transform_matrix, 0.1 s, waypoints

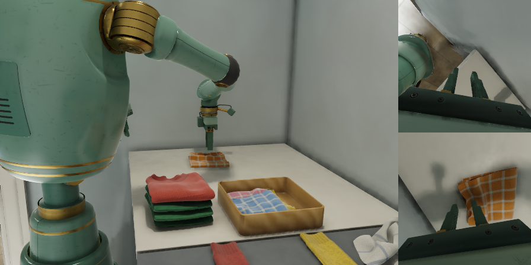R 547 -193 845, 0 -2 -100, -82 -57 1, 32. L 374 88 887, 30 0 -95, 91 -30 29, 30. Base. Camera -654 -786 1222, 86 46 -24, 47 -88 1
right matrix: 0.574 -0.819 0.000 0.547 -0.819 -0.574 -0.020 -0.193 0.017 0.012 -1.000 0.845; gripper: 0.032
left matrix: 0.283 0.909 0.305 0.374 0.955 -0.298 0.003 0.088 0.094 0.290 -0.952 0.887; gripper: 0.030
base: 0.000 0.000 0.000

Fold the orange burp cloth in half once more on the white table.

right matrix: 0.574 -0.819 0.000 0.548 -0.818 -0.574 -0.020 -0.193 0.017 0.012 -1.000 0.835
left matrix: 0.282 0.908 0.308 0.374 0.955 -0.296 -0.002 0.088 0.090 0.295 -0.951 0.887
